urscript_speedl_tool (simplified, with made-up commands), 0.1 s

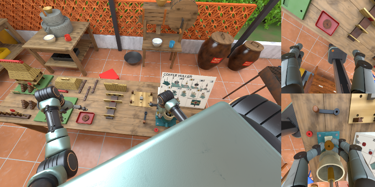R 138 774 322, -2 100 2, 9 -2 100, 14, tips 0 -16 145, 12 16 146, -12 16 146. L -428 669 269, 0 100 0, 90 0 44, 126, tips 0 75 145, 12 -74 147, -12 -74 147. Base. Head -26 57. Camera 1680, 0 84 54, 100 0 0

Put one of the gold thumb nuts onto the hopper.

right: speedl(in_tool([-0.001, -0.002, 0.012, 0.00, 0.00, 0.00]), a=5)
right: rq_move(254)
right: set_thumb([0.000, 0.000, 0.000])
right: set_index([0.000, 0.000, 0.000])
right: set_middle([0.000, 0.000, 0.000])
left: speedl(in_tool([0.000, 0.000, 0.000, 0.00, 0.00, 0.00]), a=5)
left: rq_move(0)
left: set_thumb([0.000, 0.000, 0.000])
left: set_index([0.000, 0.000, 0.000])
left: set_middle([0.000, 0.000, 0.000])
set_base([0.000, 0.000, 0.00])
set_head([0.00, 0.00])
